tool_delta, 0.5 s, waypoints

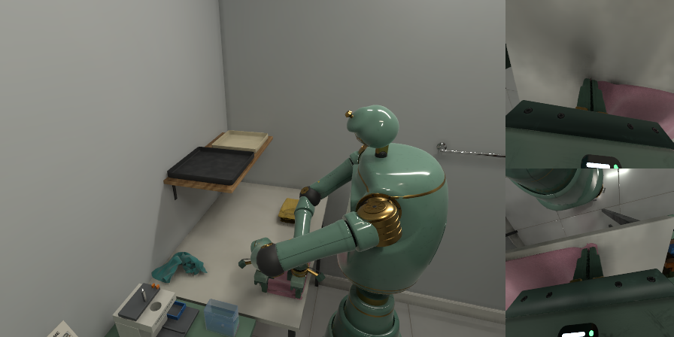R 149 996 909, 0 100 2, -30 2 -95, 3. L 17 996 943, 3 100 3, 31 -4 95, 2. Base. Camera 1010, -1 43 90, 100 3 0

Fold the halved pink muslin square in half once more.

R499496502500500500497 L501502502500500500500 B500500500
